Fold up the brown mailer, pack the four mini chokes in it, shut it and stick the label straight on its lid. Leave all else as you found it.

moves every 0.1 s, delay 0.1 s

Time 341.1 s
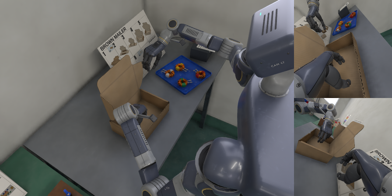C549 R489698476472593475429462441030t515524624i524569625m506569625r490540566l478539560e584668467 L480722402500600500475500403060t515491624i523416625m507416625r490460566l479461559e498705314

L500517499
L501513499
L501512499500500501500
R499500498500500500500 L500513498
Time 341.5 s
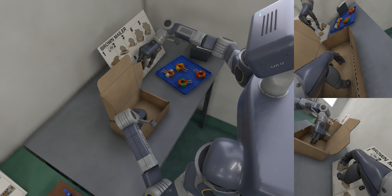C549 R487698478471593476429462441030t515524624i524569625m506569625r490540566l478539560e582667467 L480726402499600501476501403061t515492624i523416625m507416625r490460566l479461559e500706314

L500513498
Lt500498501
R499500500 Lm500500501
Li500499500
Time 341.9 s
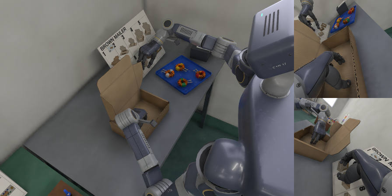C549 R487699478471593475429462441030t515524624i524569625m506569625r490540566l478539560e581667467 L480726402499600501475500403061t515492624i524416625m507416625r490460566l479461559e500706314

Lt500497501
Lm500499501
hold
Lt500496500i500498500m499499501
R498500500 Li500498501
Lm499498501
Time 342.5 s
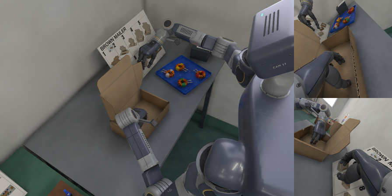C549 R487699478471593476429462441030t515524624i524569625m506569625r490540566l478539560e581667467 L480726402499600500475500403061t515492624i524416625m506416625r490460566l479461559e500706314

R499499500 Lt500495500
hold
Lt499495500
R496500495499500501500 Li501498500
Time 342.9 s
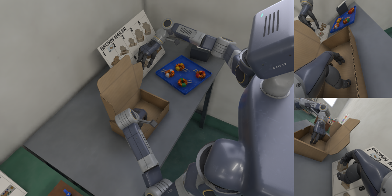C549 R487698478471593476429462441030t515524624i524569625m506569625r490540566l478539560e581667467 L480726402499600501475501403061t515492624i524416626m506415625r490460566l479461559e500706314

R490501486498500502500
R486502479498500503500
R485502476498500504500
R494500478498500503500e506508497
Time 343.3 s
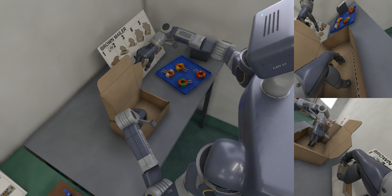C549 R482699470467590473430457443030t515524624i524569625m506569625r490540566l478539560e581672465 L480726402499600501475501403061t515491624i524416626m506415625r490460566l479461559e500706314

R509498482 Lt499495501
R519499484499501501500 Li500498500m500500501
R521501482498503503500 Lt498494501
R518503480497507504500 Lt498494500i500498499
